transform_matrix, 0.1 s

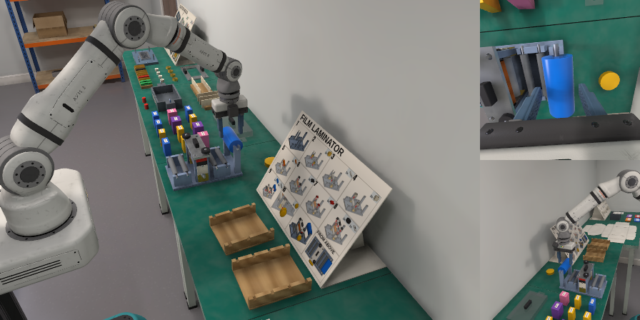R 664 191 141, 1 1 -100, 99 -11 0, 59. Base. Camera 205 -889 789, 35 76 -55, 90 -43 -3
matrix: 0.106 0.994 0.005 0.664 0.994 -0.106 0.007 0.191 0.008 0.004 -1.000 0.141; gripper: 0.059
base: 0.000 0.000 0.000

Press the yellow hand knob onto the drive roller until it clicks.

matrix: 0.089 0.996 0.008 0.676 0.996 -0.089 -0.029 0.187 -0.028 0.011 -1.000 0.165
